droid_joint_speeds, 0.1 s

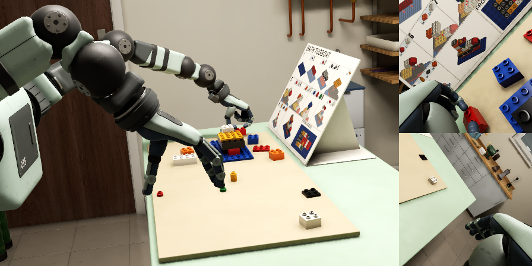R joints 158 69 53 103 77 -15 -68, 464 -371 213, 0 0 -100, 98 21 0, 81, tips 13 -10 103, 18 89 104, 3 89 105, -11 90 102. L joints 121 34 -13 56 -12 -25 -18, 621 529 37, 0 0 -100, -98 -20 0, 11, tips 15 -22 91, 14 -54 92, 5 -37 58, -8 -34 52. Torso joints 603. Base. Camera 496 -1109 490, 0 96 -27, 100 -2 -8

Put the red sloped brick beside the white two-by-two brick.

[0.00, 0.00, 0.00, 0.00, 0.00, 0.00, 0.00, 0.00, 0.000, 0.000, 0.000, 0.000, 0.000, 0.000, 0.000, 0.000, 0.000, 0.000, 0.000, 0.000, 0.20, -0.03, -0.08, 0.03, 0.03, -0.15, 0.00, 1.00, 0.000, 0.000, 0.000, 0.000, 0.000, 0.000, 0.000, 0.000, -0.016, 0.000, 0.000, -0.013, 0.000, 0.000, 0.000, 0.00]
